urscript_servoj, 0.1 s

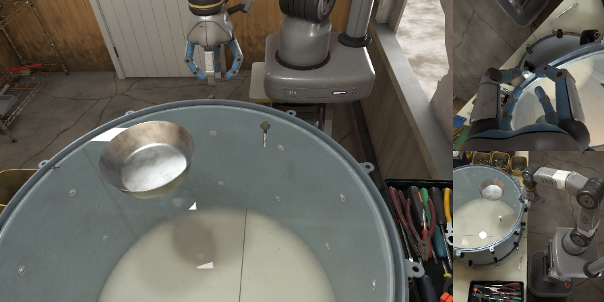R joints 35 8 105 0 67 -36, 294 -190 406, 0 0 -100, 100 2 0, 35, tips 0 -24 123, 24 0 123, 0 24 123, -24 0 123. Torso joints 330. Camera 822 -83 751, -68 -13 -72, -11 99 -8
servoj([0.6054, 0.1339, 1.8314, -0.0020, 1.1771, -0.6268])
rq_move(184)
set_thumb([0.000, -0.024, 0.123])
set_index([0.024, 0.000, 0.123])
set_middle([0.000, 0.024, 0.123])
set_ring([-0.024, 0.000, 0.123])
set_torso([0.330])

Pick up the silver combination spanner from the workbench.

servoj([0.5222, 0.0318, 1.9519, -0.0020, 1.1602, -0.4302])
rq_move(183)
set_thumb([0.000, -0.025, 0.123])
set_index([0.025, 0.000, 0.123])
set_middle([0.000, 0.025, 0.123])
set_ring([-0.025, 0.000, 0.123])
